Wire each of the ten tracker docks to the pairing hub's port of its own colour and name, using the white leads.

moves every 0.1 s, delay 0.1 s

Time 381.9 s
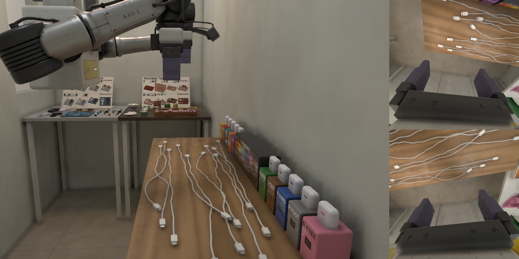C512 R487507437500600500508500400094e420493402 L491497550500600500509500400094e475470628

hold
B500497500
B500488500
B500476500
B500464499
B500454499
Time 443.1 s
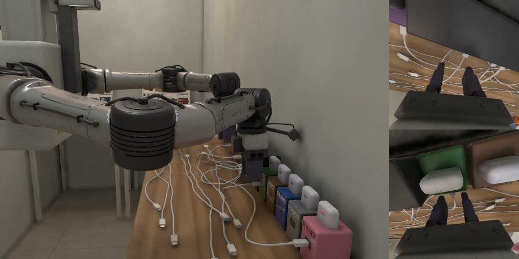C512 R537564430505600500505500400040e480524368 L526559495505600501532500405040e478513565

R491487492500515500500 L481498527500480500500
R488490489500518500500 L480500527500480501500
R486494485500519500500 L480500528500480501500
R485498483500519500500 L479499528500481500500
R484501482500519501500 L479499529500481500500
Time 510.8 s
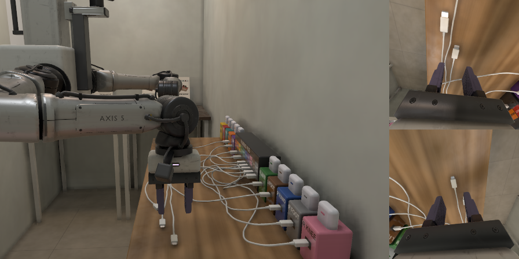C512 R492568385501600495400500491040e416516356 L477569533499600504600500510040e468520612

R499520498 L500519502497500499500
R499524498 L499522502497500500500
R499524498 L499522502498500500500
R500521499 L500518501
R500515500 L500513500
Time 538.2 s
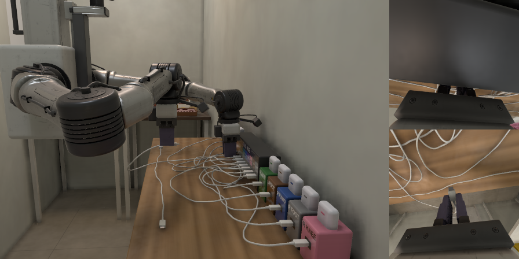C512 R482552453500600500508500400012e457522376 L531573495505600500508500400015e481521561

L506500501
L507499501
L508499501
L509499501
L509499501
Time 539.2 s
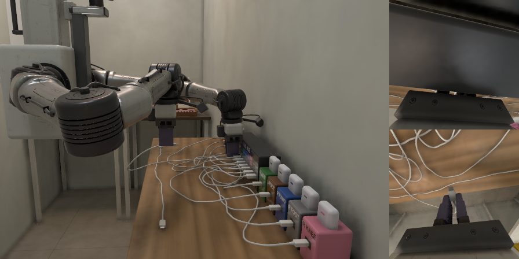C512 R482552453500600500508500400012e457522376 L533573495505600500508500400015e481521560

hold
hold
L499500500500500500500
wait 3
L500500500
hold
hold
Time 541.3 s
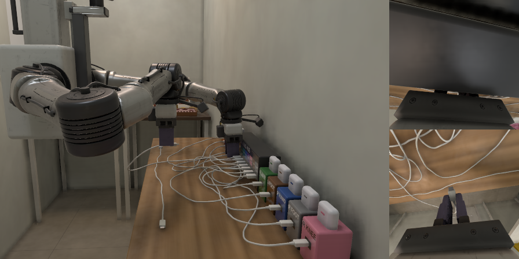C512 R482552453500600500508500400012e457522376 L533573494506600500508500400021e481521560

L497494501501499500500
L497486501
L495477503
L491471508500500501519
R501501506 L484473518
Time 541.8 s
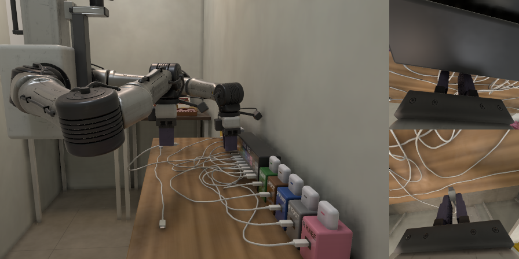C512 R482552453500600500508500400012e457522376 L530564496505600501509500400021e481516564

R504502514 L476481531
R507502524 L471489541
R510501532 L470493546
R513501541 L470495547
R515501548e535500543 L471496547
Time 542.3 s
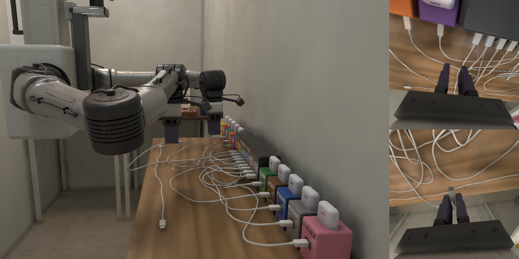C512 R486553467500600500508500400012e469524388 L515557516505600501509500400021e478512590

R517501553e535489548 L470496548
R517501554e531487548 L470496548
R517501553 L469496547
R516501553 L468495547
R516502554 L467497548
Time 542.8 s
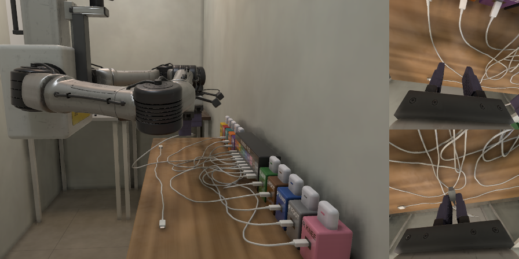C512 R495553495499600499508499400012e484520415 L499555541505600501509500400040e466512617

R516501555 L468497548
R517501554 L470498547
R518502553 L471498547
R517502552 L470497547
R515502553 L469496548e450497537
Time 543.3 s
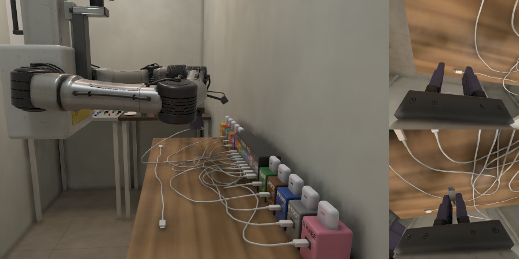C512 R503554523499600499508499400012e490520444 L483553566505600501509500400040e444512639

R515502553 L470495548e446497535
R515502552 L471495546e445499530
R515502548 L472496541e446502526
R513501543 L474497536e451502519
R510500533 L480498529e459499513
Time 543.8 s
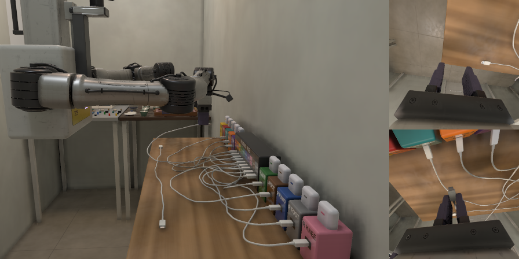C512 R510555550499600499508499400012e487518472 L467551589505600501509500400040e416512654

R507501523 L486499521
R505500512 L492499512
R503499504 L497499504500500500500
hold
hold
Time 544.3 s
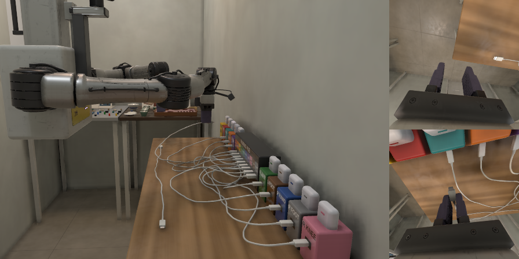C512 R512555556500600500508500400012e485517480 L463550595505600501509500400040e407512656

hold
B500505500
B500517500
B500533500
B500547500
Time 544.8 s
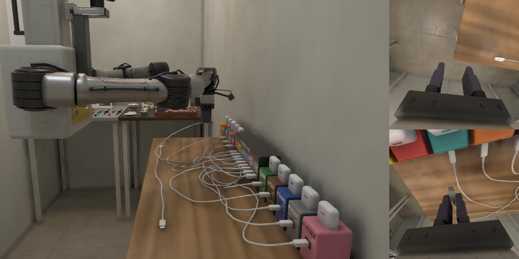C512 R512555561500600500508500400012e484517486 L463551600505600500509500400040e407512663

B500554500
B500552500
R500500499 B500544500
L500501497 B500530500
B500514500
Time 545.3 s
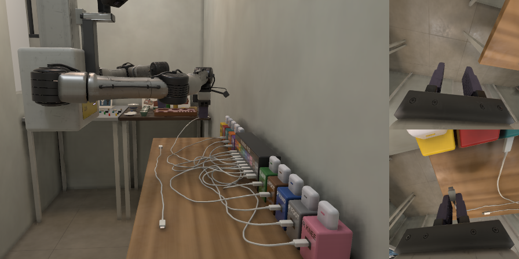C512 R510555588500600500508500400012e482517511 L461550627505600501509501400040e405512687

hold
hold
hold
hold
hold
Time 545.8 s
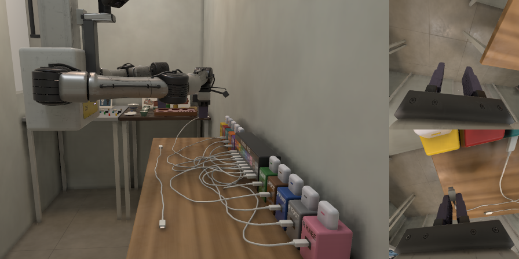C512 R510555588500600500508500400012e482517511 L461551626505600501509500400040e405512688

hold
hold
hold
hold
R504506501
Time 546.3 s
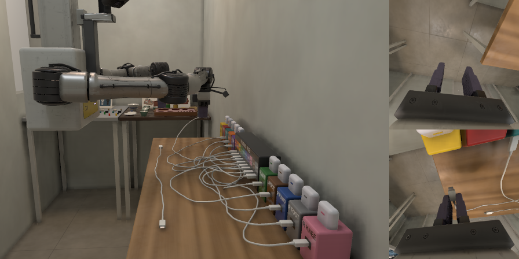C512 R510555588500600500508500400012e482517511 L461551626505600501509500400040e405512688

R509513501
R513521502
R515525502
R516525501
R514522501
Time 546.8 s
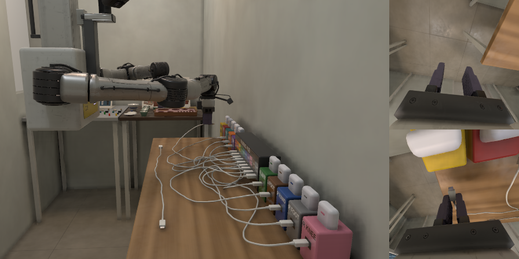C512 R517566589499600500508500400012e481522515 L461551626505600501509500400040e405512688

R510516501
R506509500
R503503500
hold
R500500500
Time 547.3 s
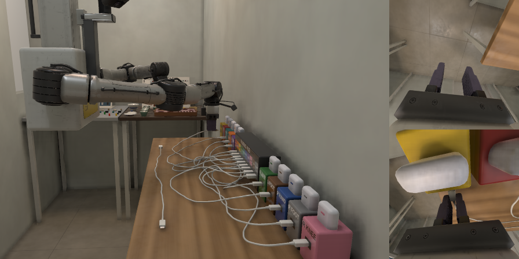C512 R520570589500600500508500400012e479524518 L461551626505600501509500400040e405512688

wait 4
R502500500
R504500500
R505500501
R506501501
R505502501
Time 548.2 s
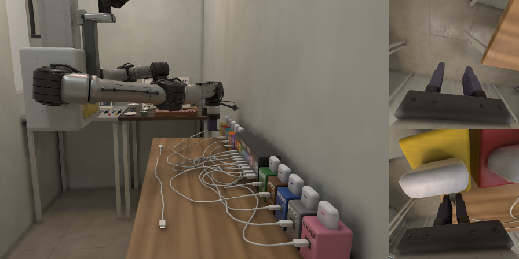C512 R521570589500600500508500400012e478524519 L461551626505600501509500400040e405512688

R505502500
R505500500
R505499500
R507498500
R508498501
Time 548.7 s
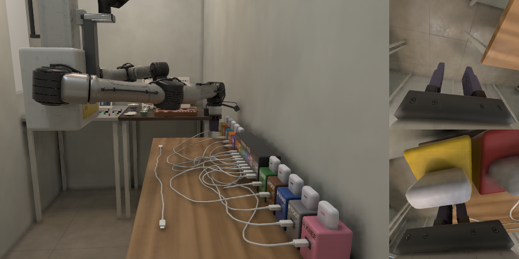C512 R523571589499600500508500400012e477524522 L460551626505600501509500400040e405512688

R509498501
R509498501
R508498501
hold
R503499501
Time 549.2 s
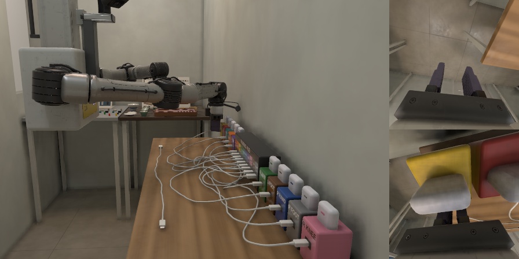C512 R524571589498600499508499400012e476523524 L460551626505600501509500400040e405512688

R500500500
hold
hold
hold
R499500501500500500515 L500501497500496500500
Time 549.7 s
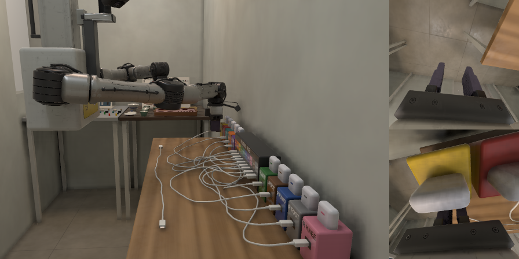C512 R524571589500600500508500400012e477524522 L461551626505600501509500400040e405512688

R499500501500500500508 L501501494500493500500
L501502492500490500500
L500502490500488500500
R500499500 L500503487500487500500
R500497499 L501503484500488500500
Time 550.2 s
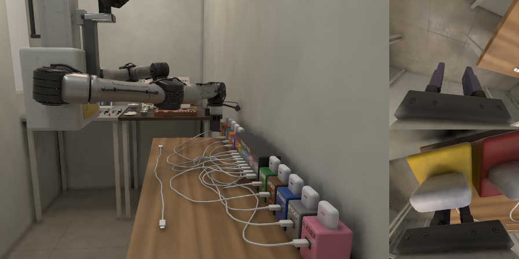C512 R524571589500600500508500400024e477524522 L461551623505600502525500403040e410512687

R500491499 L502503482500488500500
R498484499500501500520 L502503480500488500500
R495475495500502500500 L502504479500487500500
R493469486500504500500e513483476 L502505477500487500500
R491475471500507500500 L503504474500488500500
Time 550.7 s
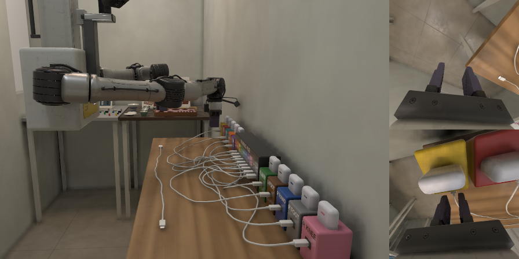C512 R522563588500600500506500400020e481519516 L462553613504600503547501412040e422512682

R489485457500510500500 L503503473499488500500e528496486
R488494449500512501500 L502502472499488500500
R488498447499513501500 L501502473500487500500
R489502446499513500500 L501503474500487500500
R489502445500512500500 L502503475500488500500
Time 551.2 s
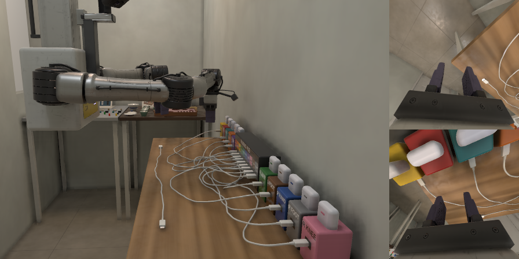C512 R517557564501600499486499401040e488520485 L463555598504600504566500425040e438511674

R488502445500512501500e499503443 L502503474500488500500
R488501445499512501500e495501444 L501503474500488500500
R490500445499512500500 L501503475500487500500
R490500446500513500500 L502502476500487500500
R490501446500513501500 L502502475499488500500
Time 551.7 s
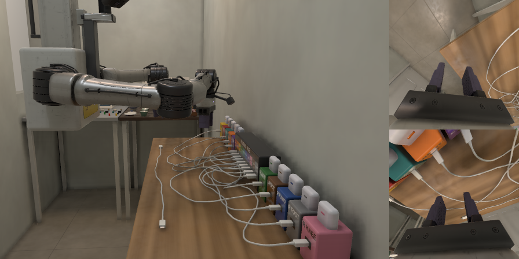C512 R511557536501600499465500406040e485522456 L464557585503600505581501442040e452511662

R490500446499512501500 L502502474499488500500
R490500445499512500500 L502503474500488500500
R490500446499512500500 L502503474500488500500e520497473
R489501446499512500500 L502503474500488500500
R489501450500511500500 L502503476500488500500
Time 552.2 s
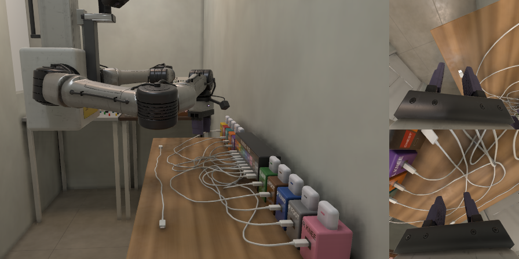C512 R506557507501600498445499417040e474523430 L465558571502600505592500462040e462511649

R492501468500507500500 L501503485500492500500
R497500489 L500501495
R500500501
hold
hold
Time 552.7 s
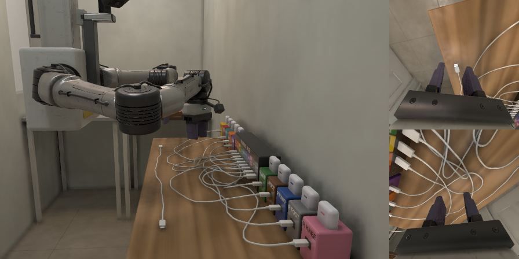C512 R503557496501600498438499421040e469523423 L466559567501600505596500471040e465511645

hold
R500500499 L500500499
L500500499
hold
R500500499
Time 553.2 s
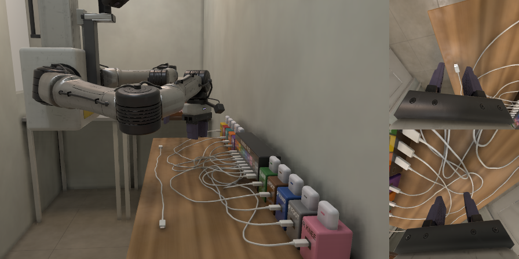C512 R503557496501600498438499421040e469523423 L466559566501600505595500470040e465511645

hold
hold
R494500479500506500500e486496482 L501502490500495500500
R489500457500511500500e471495466 L502505479500490500500
R487500444500512500500e463495461 L501507472500488500500
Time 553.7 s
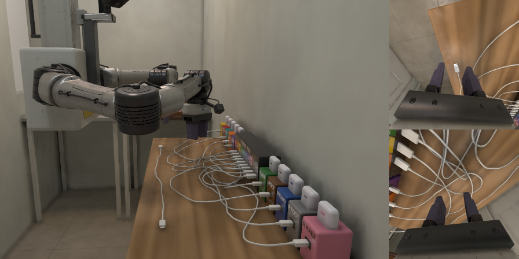C512 R502557490501600498434499425040e463522416 L466559564501600505597500475040e468512641

R489500445499512500500 L500508474500487500500
R489500448499512500500 L501509481500487500500
R489499449500512500500 L501509485500488500500
R488499447500512499500 L501510486500488500500
R488499447499512499500 L500510486499488500500
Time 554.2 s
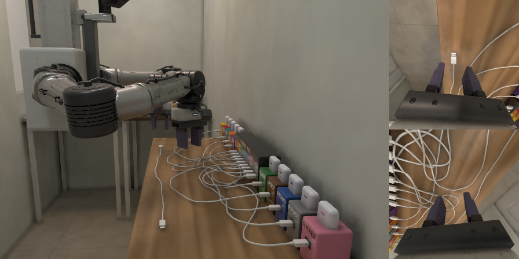C512 R496557461501600497419499441040e441520398 L466564552499600506600501498040e473515630

R488499446499512500500 L501508488499489500500
R489499447500512500500 L501506492500491500500
R489500446500512500500 L501505494500495500500
R488501445499512500500 L501504495500498500500
R489503446499512500500 L501503497
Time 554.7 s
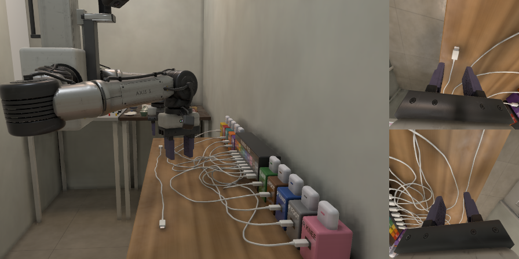C512 R490556432501600497408499461040e419516389 L467568547499600505599501513040e474517626

R490505447499512499500
R490511451500512499500 L500500500
R490516457500512500500
R492519466499511500500
R495517475499509500500
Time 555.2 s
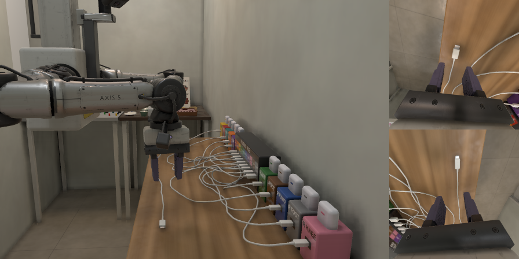C512 R485562407500600496402500482040e405513386 L467568547499600505599501514040e474518625

R497512484 L501500500
R498507491
hold
hold
hold
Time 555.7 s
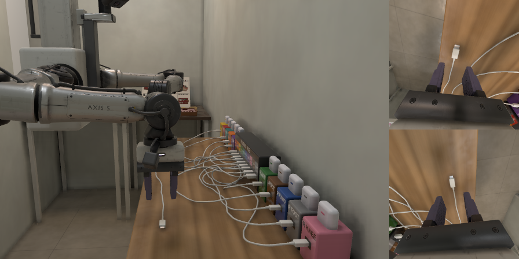C512 R483567401500600495401500488040e404513386 L467568547499600505599501514040e474518625

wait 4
R500500501 L500500501
R500500502
R500500501500501500500
hold
hold
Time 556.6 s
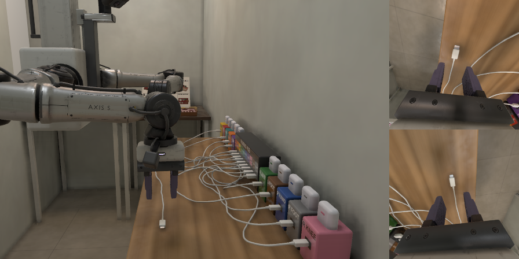C512 R483566401500600495401500489040e404513386 L467568547499600505599501513040e474518626

R501506499500501500482 L500506501500500499485
R502513497 L500513503
R502521497500502499500 L499520504
R501525497500503499500 L499523503
R500524497 L500523502
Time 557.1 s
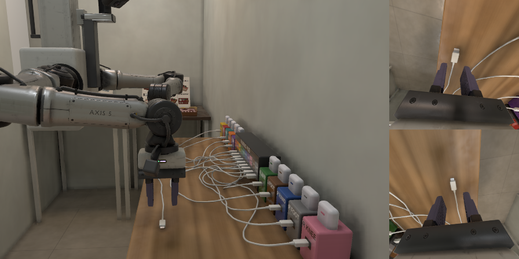C512 R484573400501600495400500491029e405514386 L467574548499600505599500513025e474522627

R500520498 L501520501
R500515499 L500514500
R501509500 L500508500
hold
hold
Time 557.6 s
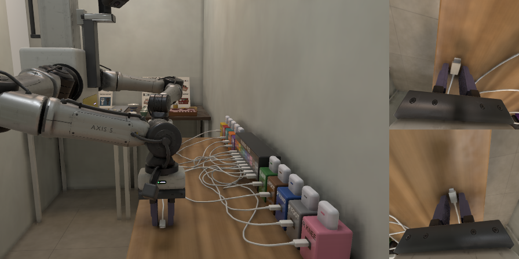C512 R484581399501600495400500492022e406515386 L467582548499600505599500513025e473526627

R500501500500500500478 L500501500500500500475
hold
hold
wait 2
R502501501
hold
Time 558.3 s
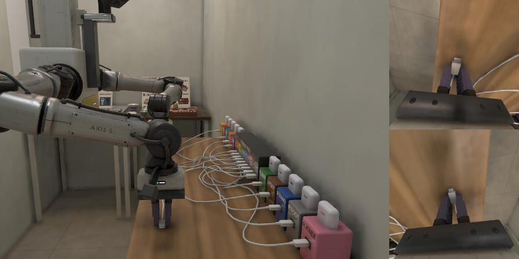C512 R484581399501600496400500492012e406515386 L467582548499600505599500513015e473526627

hold
hold
R501497501 L501493500
R501493501 L502485500500501500500
R500488501 L502476498500504500500
R499484502500499500500 L501473496500508500500
